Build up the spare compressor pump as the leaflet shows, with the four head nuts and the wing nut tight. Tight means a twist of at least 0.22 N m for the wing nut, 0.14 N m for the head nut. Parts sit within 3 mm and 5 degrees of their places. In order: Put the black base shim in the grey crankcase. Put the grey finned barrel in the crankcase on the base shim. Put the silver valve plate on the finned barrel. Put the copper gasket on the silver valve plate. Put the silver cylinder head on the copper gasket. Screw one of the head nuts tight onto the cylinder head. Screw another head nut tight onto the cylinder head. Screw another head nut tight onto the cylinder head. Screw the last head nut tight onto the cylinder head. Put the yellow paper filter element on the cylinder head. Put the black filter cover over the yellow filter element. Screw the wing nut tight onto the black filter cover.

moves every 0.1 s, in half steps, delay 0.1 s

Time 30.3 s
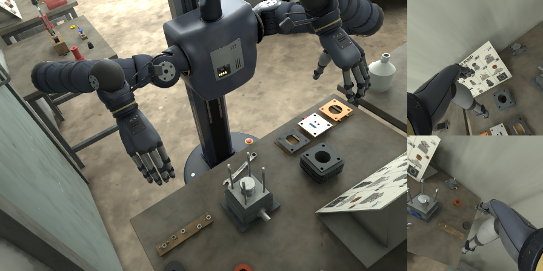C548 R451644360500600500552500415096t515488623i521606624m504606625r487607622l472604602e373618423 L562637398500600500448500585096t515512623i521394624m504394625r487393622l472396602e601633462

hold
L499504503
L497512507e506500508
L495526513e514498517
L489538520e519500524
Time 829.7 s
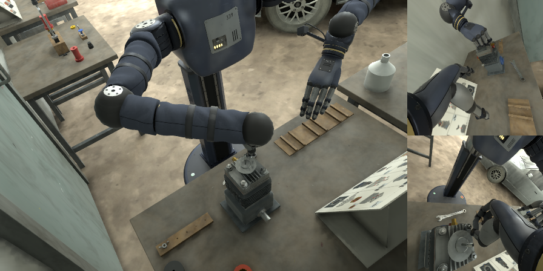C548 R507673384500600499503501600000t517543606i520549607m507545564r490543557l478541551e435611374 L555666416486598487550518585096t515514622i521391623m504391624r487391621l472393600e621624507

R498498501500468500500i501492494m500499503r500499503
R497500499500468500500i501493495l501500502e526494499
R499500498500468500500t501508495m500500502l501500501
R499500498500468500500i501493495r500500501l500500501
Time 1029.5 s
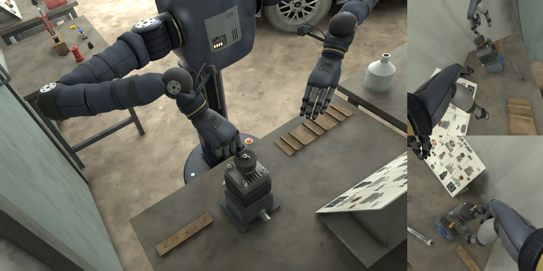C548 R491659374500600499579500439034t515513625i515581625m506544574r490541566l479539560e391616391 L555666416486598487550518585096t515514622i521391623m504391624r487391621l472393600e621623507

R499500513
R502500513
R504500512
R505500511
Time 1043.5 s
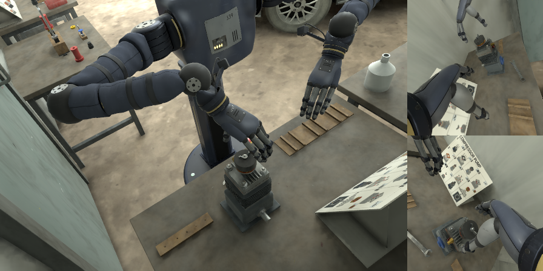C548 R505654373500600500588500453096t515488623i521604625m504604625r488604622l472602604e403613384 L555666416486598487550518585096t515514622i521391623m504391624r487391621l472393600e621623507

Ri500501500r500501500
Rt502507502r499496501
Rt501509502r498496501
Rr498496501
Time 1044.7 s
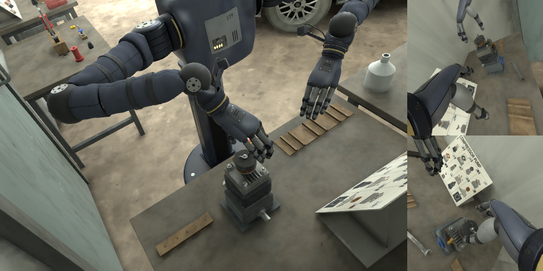C548 R505654373500600500588500453081t518509627i521605624m504607626r484596624l472601604e403613384 L555666416486598487550518585096t515514622i521391623m504391624r487391621l472393600e621623507

Rt501507500r500496500
Rt501507500r500496500
R500500500500502500500t501511499r500490500
R500500500500504500500t501510499r500490500
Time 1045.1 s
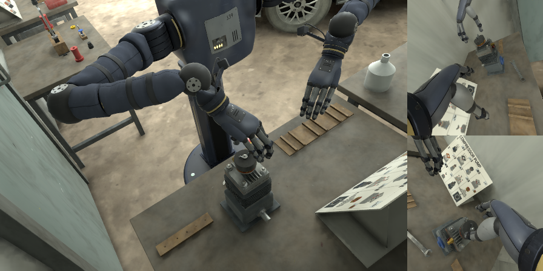C548 R505654373500600500588500453073t519518627i521605624m504607626r485592624l472601604e403613384 L555666416486598487550518585096t515514622i521391623m504391624r487391621l472393600e621623507

R500500500500508500500t501508499r501490500
R500502500500512500500t501505499r501490499
R501502497500516500500t500504499r501490499
R501502497500520500500t500503499r501491499
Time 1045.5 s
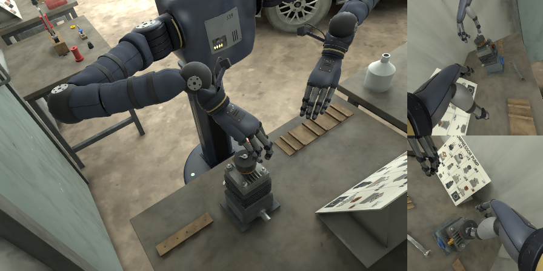C548 R505654373500600500585500448062t520529626i521605624m504607626r486579624l472601604e403612384 L555666416486598487550518585096t515514622i521391623m504391624r487391621l472393600e621623507

R502502499500520500500t500503499r501492499
R502502499500516500500r500493499
R502502499500512500500r500493499
R500502500500510500500t500501500r500493499
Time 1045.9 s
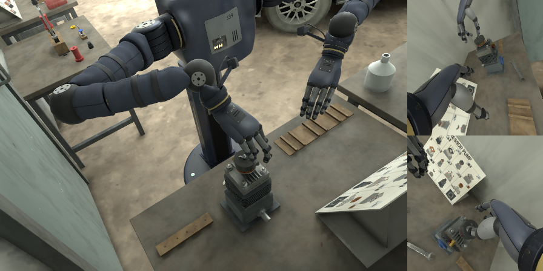C548 R505655373500600500577500437058t521533625i521605624m504607626r487568623l472602604e405612383 L555666416486598487550518585096t515514622i521391623m504391624r487391621l472393600e621623507

R500500500500506500500r501494499
R500500500
Rr500499500
hold
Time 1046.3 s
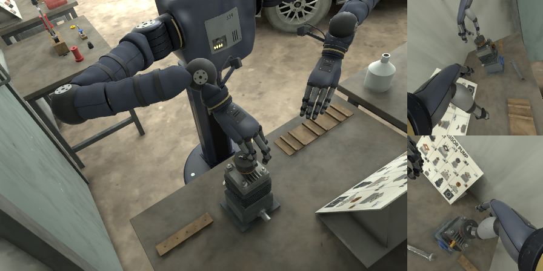C548 R505655373500600500574500433057t521533625i521605624m504607626r487560622l472602604e406612382 L555666416486598487550518585096t515514622i521391623m504391624r487391621l472393600e621623507

hold
Rt495507499r500496500
hold
hold
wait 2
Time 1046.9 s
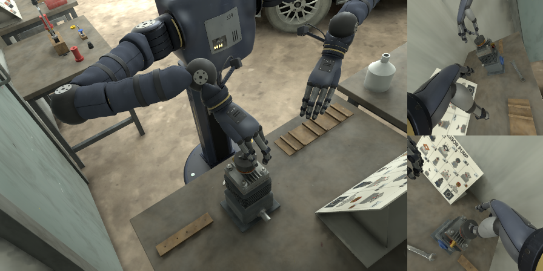C548 R505655373500600500574500433051t516540624i521605624m504607626r487556622l472602603e406612382 L555666416486598487550518585096t515514622i521391623m504391624r487391621l472393600e621623507

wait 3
Rl500502499
hold
hold
R500502500
R497504499
R497506499
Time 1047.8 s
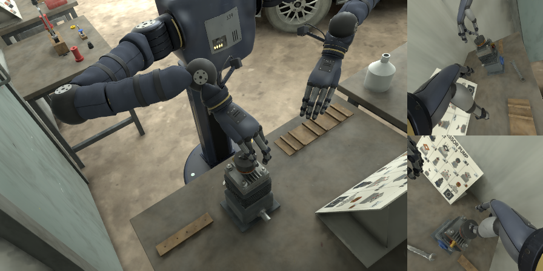C548 R505655372500600500574500433051t516540624i521605624m504607626r487556622l472604602e406612382 L555666416486598487550518585096t515514622i521391623m504391624r487391621l472393600e621623507

R498506501
R498508501
R500508500
R500510500
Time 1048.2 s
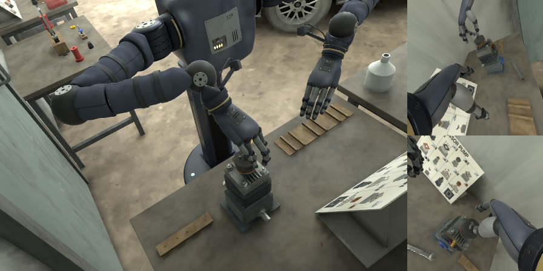C548 R505657373500600500574500433051t516540624i521605624m504607626r487556622l472604602e405613382 L555666416486598487550518585096t515514622i521391623m504391624r487391621l472393600e621623507

R500510500
R500508500
R500506500
R500506500
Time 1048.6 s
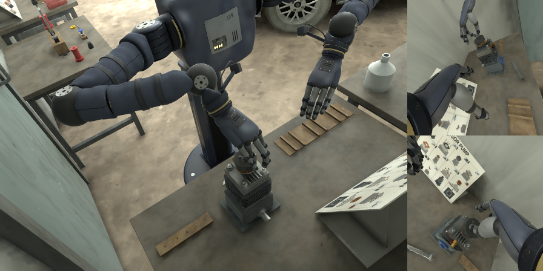C548 R505659372500600500574500433051t516540624i521605624m504607626r487556622l472604602e405614382 L555666416486598487550518585096t515514622i521391623m504391624r487391621l472393600e621623507

hold
hold
hold
R500498500500508500500
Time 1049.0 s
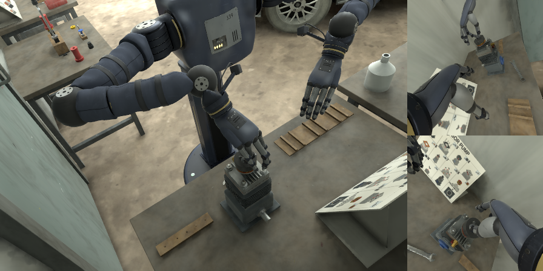C548 R505660372500600500574500433051t516540624i521605624m504607626r487556622l472604602e405614382 L555666416486598487550518585096t515514622i521391623m504391624r487391621l472393600e621623507

R500498500500514500500
R500500500499516498500
R502500499500516500500
R500500500500514500500
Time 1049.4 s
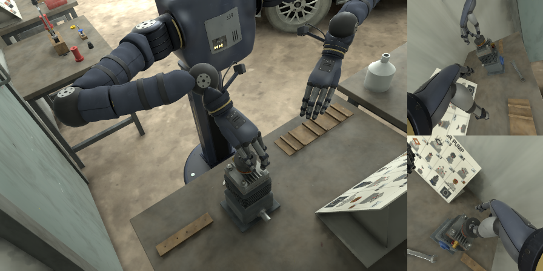C548 R505659372501600500567500426051t516540624i521605624m504607626r487556622l472604602e406614382 L555666416486598487550518585096t515514622i521391623m504391624r487391621l472393600e621623507

R502498499500514500500
R500500500500516500500
R502500499500516500500
R502500499500516500500
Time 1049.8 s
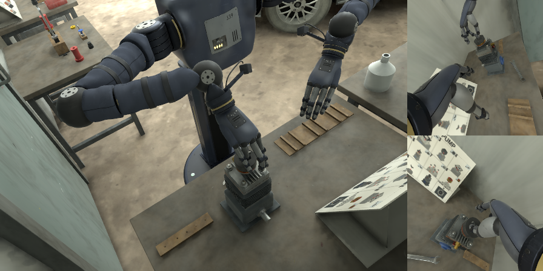C548 R505659372501600500558500419051t516540624i521605624m504607626r487556622l472604602e409613381 L555666416486598487550518585096t515514622i521391623m504391624r487391621l472393600e621623507

R501500497498516501500
R503500498498516501500e517490493
R503500498500514500500
R502498499500514500500
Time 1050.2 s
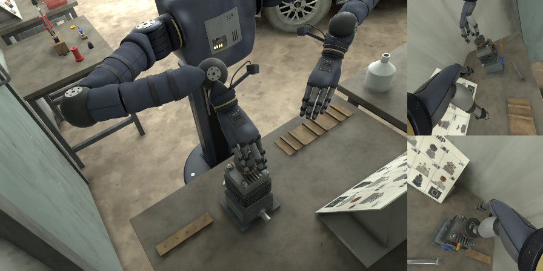C548 R505659372500600500548499412051t516540624i521605624m504607626r487556622l472604602e412612379 L555666416486598487550518585096t515514622i521391623m504391624r487391621l472393600e621623507

R502498499500516500500t499501499
R502498499500516500500t499500499
R502500499500516500500t498499500
R502500499500516500500t499500499
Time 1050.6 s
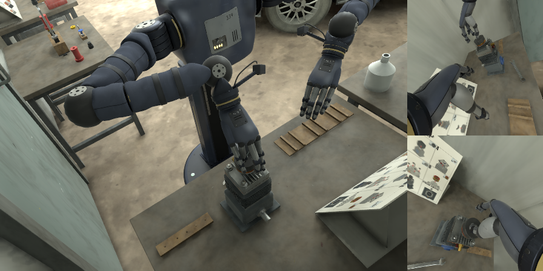C548 R506659371501600500538500407052t515539624i521605624m504607626r487556622l472604602e416612378 L555666416486598487550518585096t515514622i521391623m504391624r487391621l472393600e621623507

R502500499500516500500t500502499
R501500497500516500500t501504499r500499500
R501500497500514500500t503507498r500498499
R501500497500516500500t504510497r500497499
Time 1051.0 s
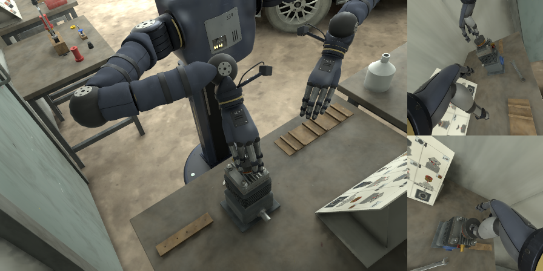C548 R506659371501600500526500403052t514538624i521605624m504607626r487557622l472604602e419611377 L555666416486598487550518585096t515514622i521391623m504391624r487391621l472393600e621623507

R501500497501516502500t504511497
R501500497500516500500t503512496r501497499
R501500497500516500500
R502498496500516500500
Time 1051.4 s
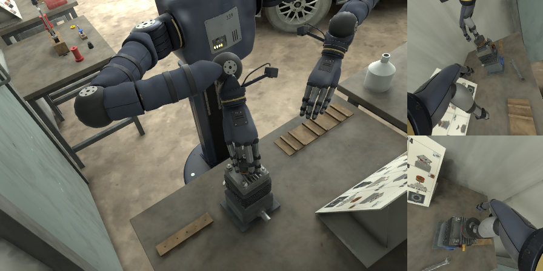C548 R506659371501600500514500401047t517544623i521605624m504607626r488554621l472604602e423611376 L555666416486598487550518585096t515514622i521391623m504391624r487391621l472393600e621623507

R502498496500514500500
R502498496500514500500
R502498496500516500500e518490497
R502500496500516500500
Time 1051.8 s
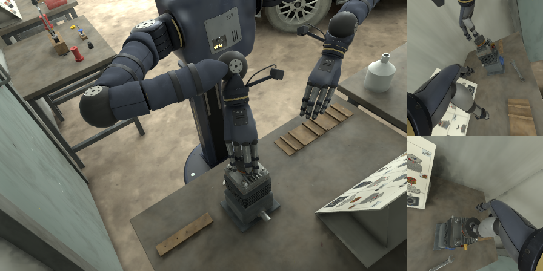C548 R506659371500600500503500400046t517544622i521605624m504607626r488554621l472604602e426611375 L555666416486598487550518585096t515514622i521391623m504391624r487391621l472393600e621623507

R502500496498516501500
R499500496498516501500
R499500496500516500500
R499500496500516500500e513492498
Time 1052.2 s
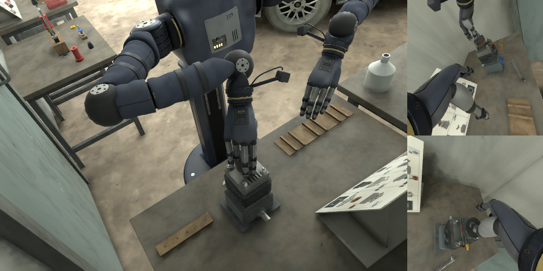C548 R506659370500600500491500400046t517544622i521605624m504607626r488555621l472604602e430610375 L555666416486598487550518585096t515514622i521391623m504391624r487391621l472393600e621623507

R499500496500516500500
R499500496500516500500e516484501
R499500496500516500500
R499500496500516500500e513482501
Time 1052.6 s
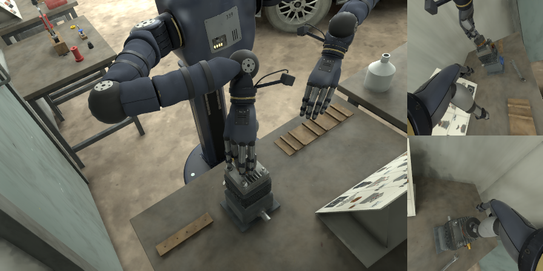C548 R506659370500600500479500402046t517545622i521605624m504607626r488555621l472604602e433608375 L555666416486598487550518585096t515514622i521391623m504391624r487391621l472393600e621623507

R498500494500516500500
R499500496500516500500t497495501r499502501e514482503
R499500496500516500500t495495501r498503501e515480504
R499500496500516500500t495495500r498504501
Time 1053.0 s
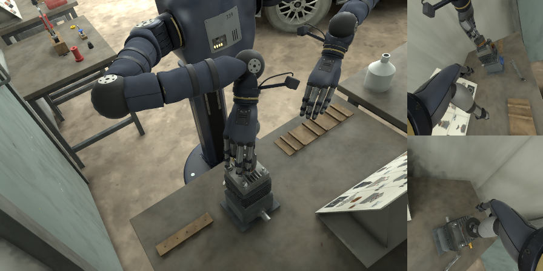C548 R506659369500600499468500405049t516542623i521605624m504607626r487556622l472604602e436605375 L555666416486598487550518585096t515514622i521391623m504391624r487391621l472393600e621623507

R501500497500516500500t496497499r500501500e514484503
R499500498501516502500t500501499r501499500
R498498501501514502500t502503500e512482504
R498500501500508500500t503503501
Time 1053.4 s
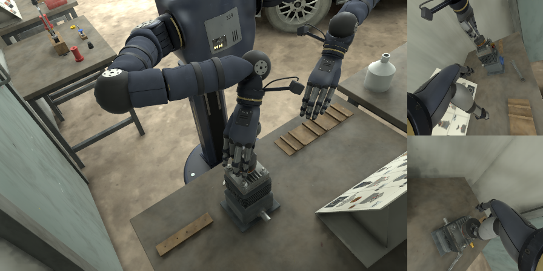C548 R506659369500600500457500410052t512539622i521605624m504607626r487557622l472604602e439601375 L555666416486598487550518585096t515514622i521391623m504391624r487391621l472393600e621623507

Rt505507500r500499499
Rt507509498r501498499
Rt507510497r501497498
R501500497t505507498r501496498
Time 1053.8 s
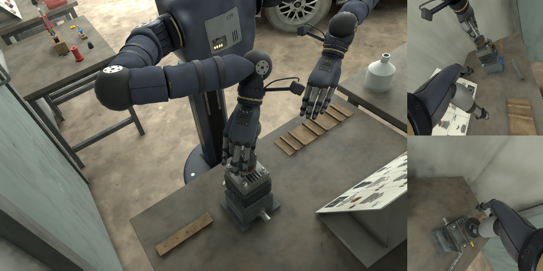C548 R506659369500600500455500411049t517541624i521605624m504607626r488557622l472604602e440600376 L555666416486598487550518585096t515514622i521391623m504391624r487391621l472393600e621624507

Rt503504498r500495498
Rt499501499r500494498
Rt497498499
Rt495499499r500495499
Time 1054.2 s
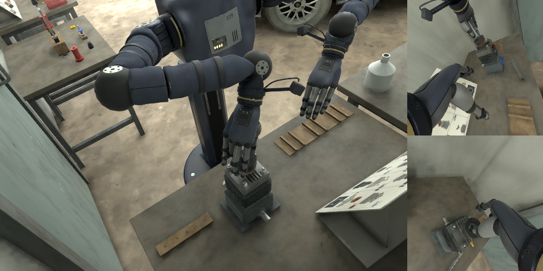C548 R506659369500600500455500411051t517540624i521605624m504607626r487555621l472604602e439600376 L555666416486598487550518585096t515514622i521391623m504391624r487391621l472393600e621624507

hold
Rt500505499r500502501
Rt503510498r501504500
Rt506514497r501505500
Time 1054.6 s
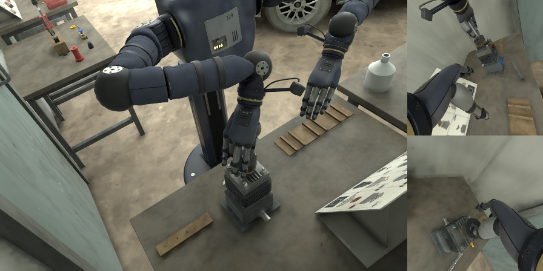C548 R506659369500600500455500411051t514539623i521605624m504607626r487556622l472604602e439600376 L555666416486598487550518585096t515514622i521391623m504391624r487391621l472393600e621624507

Rt506515495r501503500
Rt506511496r500499500
Rt504506498r500497500
Rt503501499r499496500
Rt501498500r499494499
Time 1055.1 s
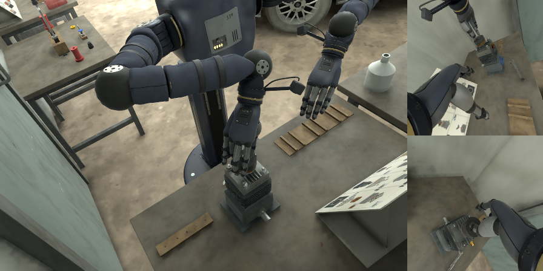C548 R506659369500600500455500411047t517543623i521605624m504607626r488559622l472604602e440600376 L555666416486598487550518585096t515514622i521391623m504391624r487391621l472393600e621624507

Rt499495500r499493498
Rt497496500r500494498
R500500500500506500500t496498499r501496498
R498500501500512500500t497504498r502498498e510488500
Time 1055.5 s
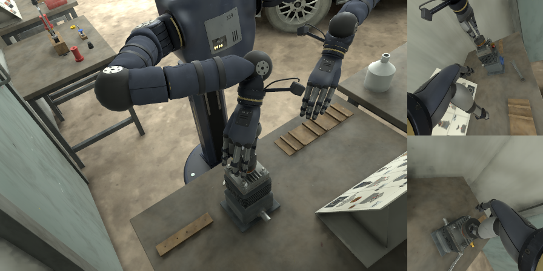C548 R506659368500600500455500411053t516538624i521605624m504607626r486554622l472604602e439600376 L555666416486598487550518585096t515514622i521391623m504391624r487391621l472393600e621624507

R498500501500516500500t500504499r502501499
R498498501500516500500t503508499r501502499e513482505
R500500500500516500500t505512498r501502499
R499498498500516500500t506514497e513484505
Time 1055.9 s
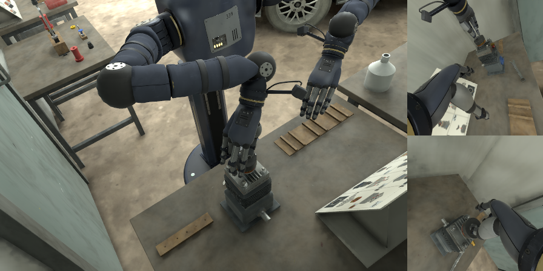C548 R505659368500600500446500416052t514539623i521605624m504607626r488557621l472604602e442597376 L555666416486598487550518585096t515514622i521391623m504391624r487391621l472393600e621623507

R498500497500518500500t506517495r500497500e513482505
R498500494500518500500t505512496r499495500
R497500492500516500500t503506498e511486505
R497502492500516500500
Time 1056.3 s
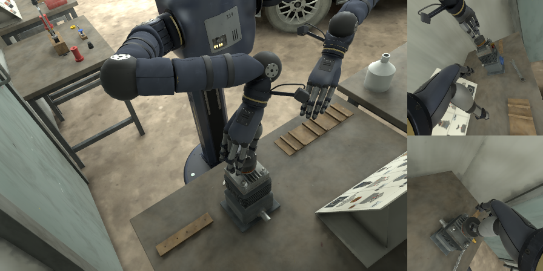C548 R506659369500600500436500423047t516544624i521605624m504607626r488559622l472604602e445595377 L555666416486598487550518585096t515514622i521391623m504391624r487391621l472393600e621623507

R498502494500518500500e512484506
R498502497500518500500
R498502497500516500500e512486506
R499502496500516500500
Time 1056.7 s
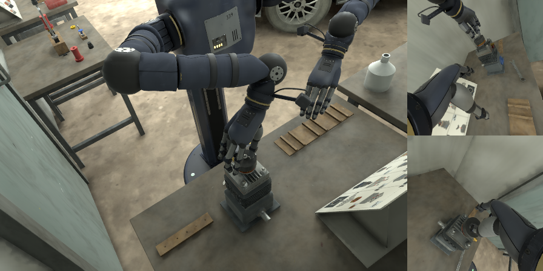C548 R505659368500600500427500432049t516541624i521605624m504607626r487558622l472604602e447592378 L555666416486598487550518585096t515514622i521391623m504391624r487391621l472393600e621623507

R498502497500516500500t498498500e513486505
R498502497500516500500t497494500r501494498
R498502497500518500500t496492500r501492497e512486506
R499504498500518500500t497494500r501491496
